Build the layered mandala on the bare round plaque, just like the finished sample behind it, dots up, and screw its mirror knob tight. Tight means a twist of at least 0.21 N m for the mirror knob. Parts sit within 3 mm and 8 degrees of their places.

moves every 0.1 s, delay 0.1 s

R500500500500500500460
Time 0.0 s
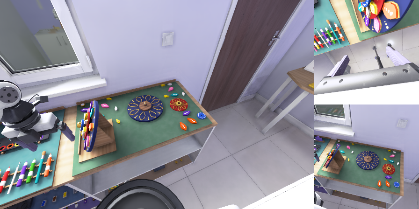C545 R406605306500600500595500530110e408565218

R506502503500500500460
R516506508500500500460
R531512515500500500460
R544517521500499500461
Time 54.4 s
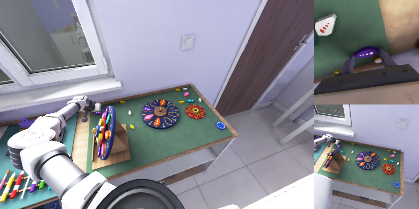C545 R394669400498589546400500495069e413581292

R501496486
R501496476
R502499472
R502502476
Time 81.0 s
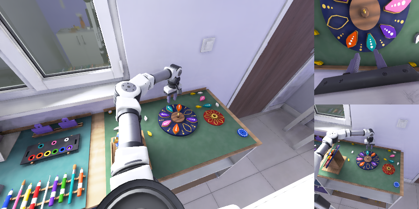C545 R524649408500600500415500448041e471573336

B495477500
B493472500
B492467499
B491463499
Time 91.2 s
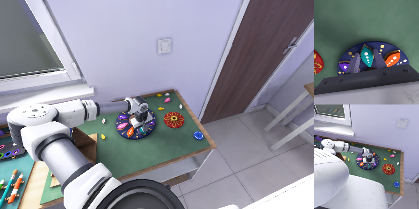C545 R477664356499600499415499447041e419566300

R508464515
R516463530
R524473546
R528487556500500499500
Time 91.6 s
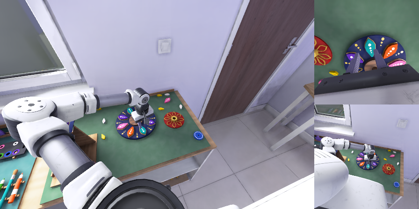C545 R480653362499600499415499447041e421560302

R530497558
R528500555
R522500543
R516500531
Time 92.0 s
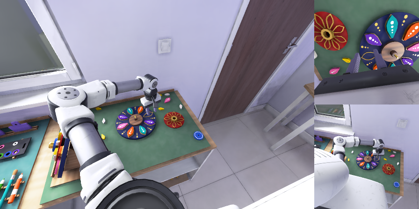C545 R491649383500600499415499447041e436564318

R507500516
R503500506
R500501501
hold
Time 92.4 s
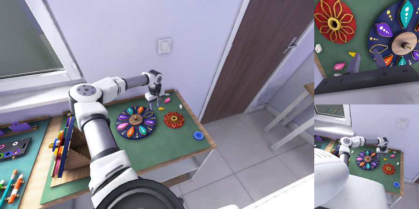C545 R495649392500600499415499447041e442566323

hold
hold
hold
B501495501
B503486502
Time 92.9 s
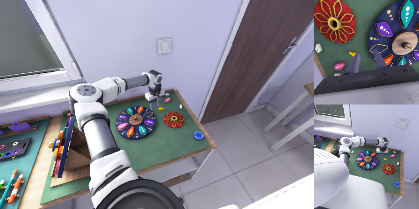C545 R495649392500600499415500447041e442566323

R500500500 B504479503
B504479503
B502486502
hold
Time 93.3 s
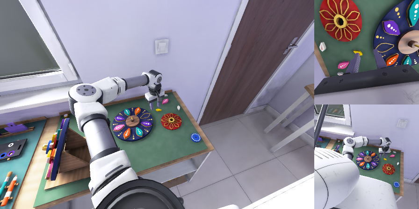C545 R495649392500600499415499447041e441566322

hold
hold
hold
hold
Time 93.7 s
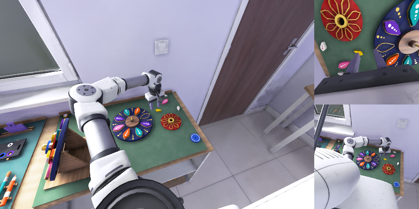C545 R495649392500600499415500447041e442566323

R501500501500501500500
R505502509501507499500
R509504518502514498511
R514505526505525498500
R516505531507533497500
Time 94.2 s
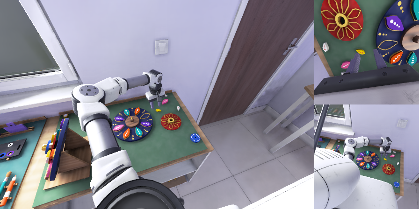C545 R497650395501600500411501455041e444568325

R518506532508538497500
R517506532509540498500
R517506531510541499500
R517506532511541500500
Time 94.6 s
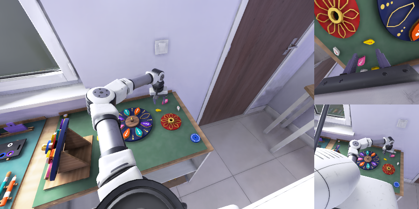C545 R503652407507599508400507503052e451574329

R518507534512540500500
R519508535512536501500
R516511529508525501500
R512514520505513501500
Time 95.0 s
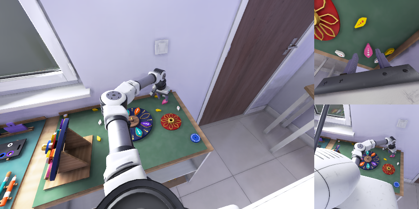C545 R511655421514598517417503555052e460581333

R506512510
R502507505
hold
R500501500500500500500
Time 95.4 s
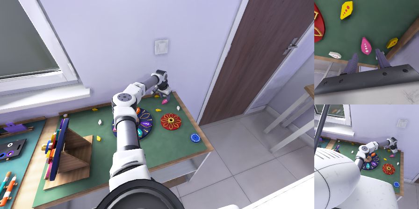C545 R514660426516597519424500565052e467585335

hold
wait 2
R502509502500501500494
R504517504
R505521504
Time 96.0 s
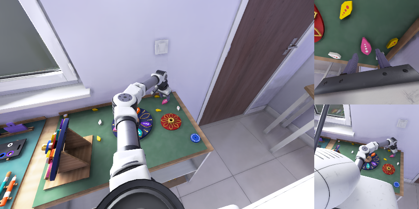C545 R514661426516597519424500565052e467586335

R503516504500500500504
R502511502
R501506501
hold
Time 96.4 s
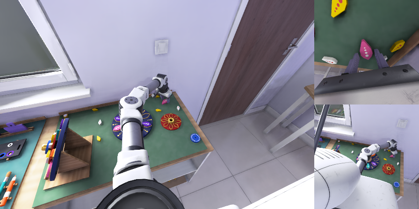C545 R516668428516597518424500565046e472590336

hold
R500500500500500500479
hold
hold
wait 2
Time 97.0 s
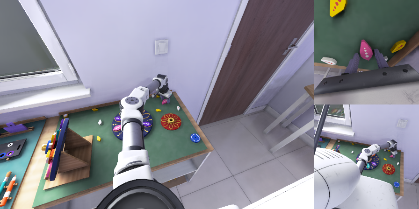C545 R516668428516597519424500565039e472590336

hold
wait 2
R498489498
R494478494500501500500
R484468483500504500500
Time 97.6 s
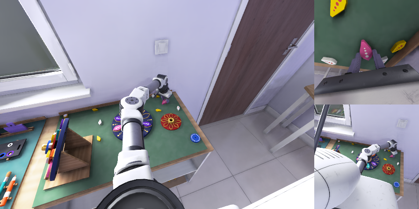C545 R516667427516597518424500565035e472590335

R473468471500507500500
R462477460500510500500
R456489453499512500500
R453498450499513500500
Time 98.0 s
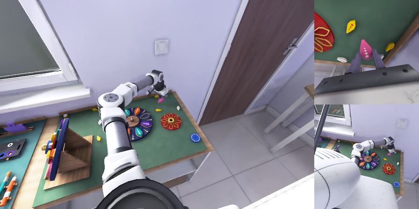C545 R506655418517597518430499571035e453581330

R453501450499513500500
R455502451499512500500
R459503455499510500500
R469507467499506500500
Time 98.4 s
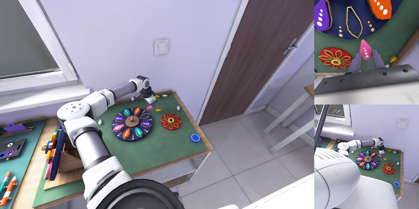C545 R488655398520597515443499582035e430579314

R481512480499503500500
R492511492
R497507498
R500503500
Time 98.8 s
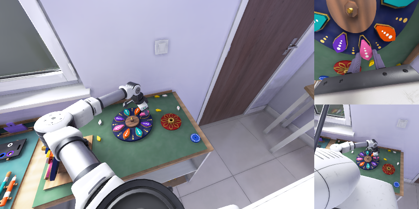C545 R479658389521597513448500585035e422580306

hold
hold
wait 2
R501502499
R502504499
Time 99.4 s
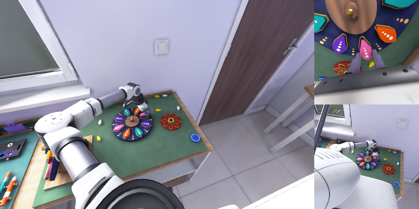C545 R479659389521597513448500585035e422580306

R502508499
R501511499
R500510499
R500506500
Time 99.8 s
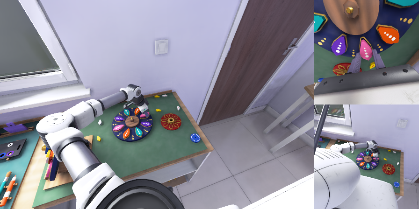C545 R480662388521597513448500585035e422582306

R500503501
R500503500
hold
R500501500
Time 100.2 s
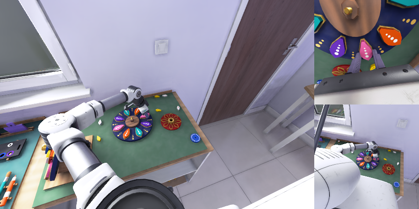C545 R480664388521597513448500585035e422583306

hold
hold
R500501500500500500515
R500501500500500500507
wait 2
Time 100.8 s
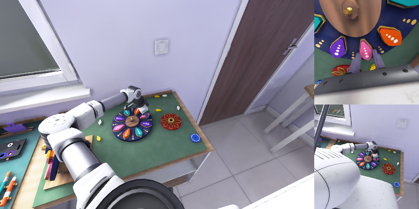C545 R480664388521597513448500585041e422583306

hold
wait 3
R499487498
R502476496500500501513
R522471492498499503500
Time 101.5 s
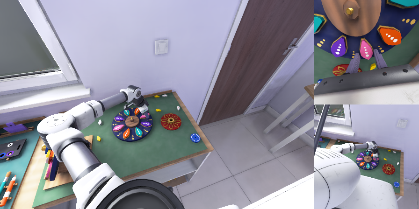C545 R480661388521597513448500585042e422582306

R546478488495499506500
R565488486493499509500
R569496486493499511500
R570501487493499511500
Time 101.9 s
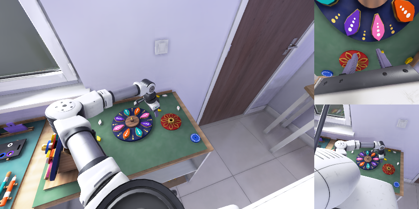C545 R498654383512599507447501585055e429574313

R564502489494500509500
R549507491496500506500
R530511494
R513510498
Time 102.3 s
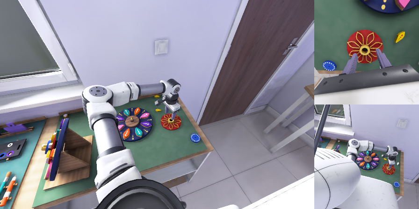C545 R520656379500600500446500584055e448571327

R505506499
R501503500
hold
hold
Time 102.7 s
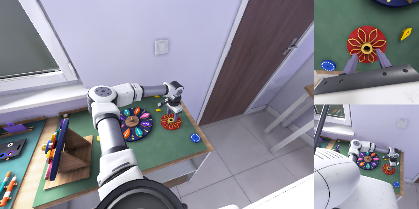C545 R522658378500600500446500584055e451573329

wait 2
R498509500500500500493
R497518500500501500500
R497522500
R499517500
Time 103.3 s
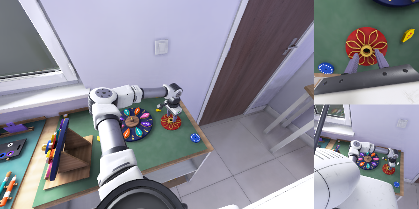C545 R522662378500600500447500585048e451575329

R500511500
R500507500
hold
hold
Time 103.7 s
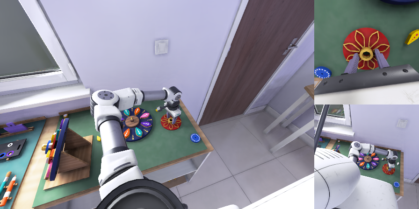C545 R521667378500600500447500585048e452577329

hold
R500500500500500500481
hold
hold
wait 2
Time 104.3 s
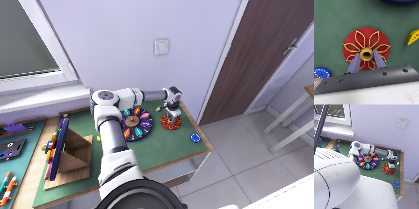C545 R521667378500600500447500585037e452578329

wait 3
R500487500
R499473500500499500500
R492454500500498500500
R481447498500496500500
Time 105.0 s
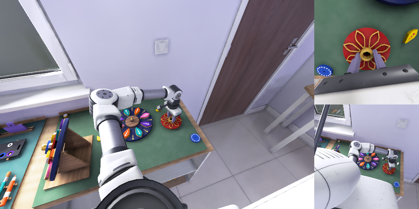C545 R521662378500600500447500585037e451575329

R461454498500494500500
R443471496499492500500
R431487496499492500500
R428496496500492500500
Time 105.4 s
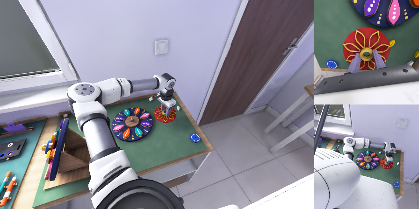C545 R508645378500600500440500580037e440565321

R427500496500492501500
R427501495500492501500
R429501495499493500500
R434502496500494500500
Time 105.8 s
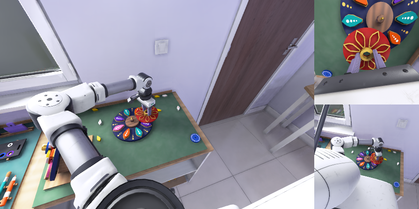C545 R479644376500600500432500573037e425563307

R451506497500496500500
R470511498500498501500
R487511499
R496507500
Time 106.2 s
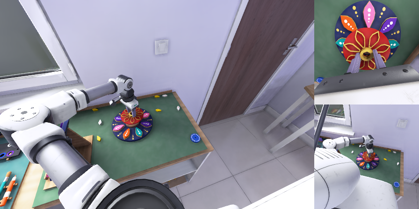C545 R459646375500600500428500569037e417564298

hold
hold
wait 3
R500501500
R500503500
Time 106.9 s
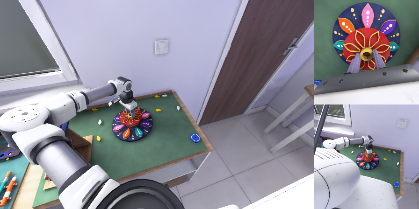C545 R458648375500600500428500569037e417565298

R500506500500500499500
R500506500
R500506500
R500506500
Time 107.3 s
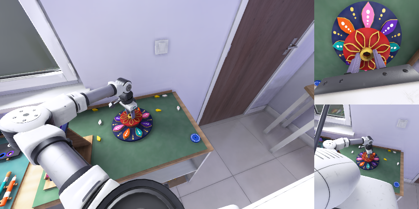C545 R458650375501600500428501569037e417566298

R500506500
R500506500
R500506500
R500506500
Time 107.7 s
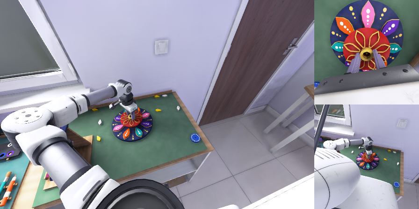C545 R458652375501600500428501569037e417568298

R500506500
R500506500
R500506500
R500506500
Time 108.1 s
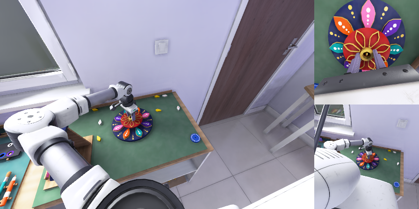C545 R458655375501600500428501569037e417569298

R500506500
R500506500
R500506500
R500506500
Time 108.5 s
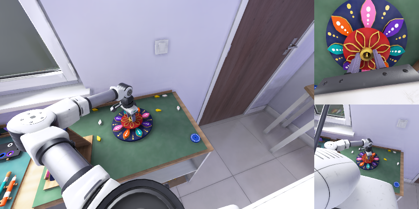C545 R458657375501600500428501569037e417570299

R500506500
R500504500
hold
hold
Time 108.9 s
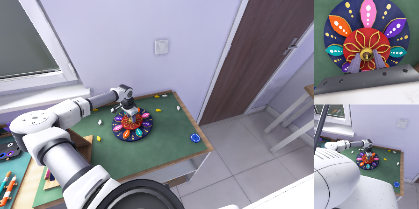C545 R458660375501600500428501569037e417571299

R500501500500500500514
R500501500500500500508
hold
hold
hold
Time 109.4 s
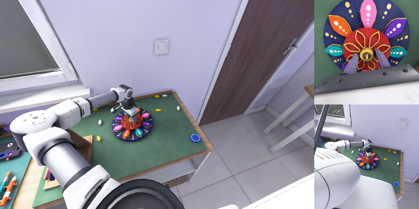C545 R458660375501600500428501569048e417572299

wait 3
R501489501
R505479504500502500491
R520475514501510500500
R536480524500520500500
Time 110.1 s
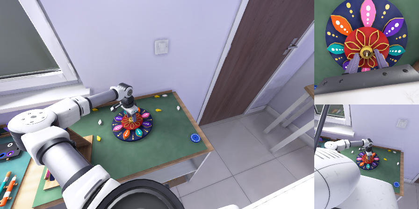C545 R458656375501600500428501570045e418569299

R549489533500531500500
R553495537500538501500
R555500537501541501500
R555501537501540500500
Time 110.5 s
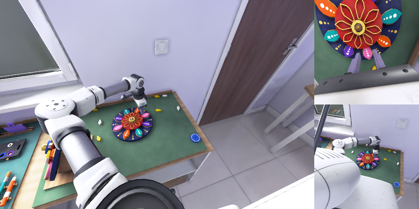C545 R475651387501600500459500591036e429570312

R551506535500535500500
R545511531500529500500
R530518521501518501500
R514521511501508500500
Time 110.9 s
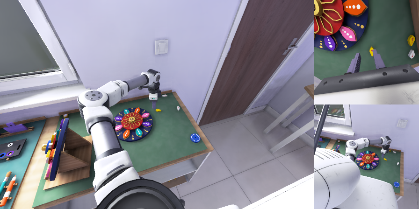C545 R495653400500600499507501600036e447575327

R503517503501502500500
R500509501
R500503500
hold
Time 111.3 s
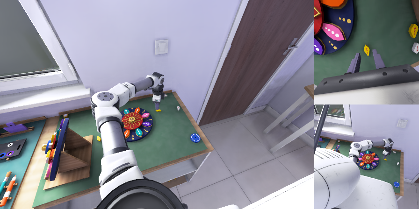C545 R499659403500600500515500599036e452579329

hold
hold
hold
R500510500500501500494
R500520500
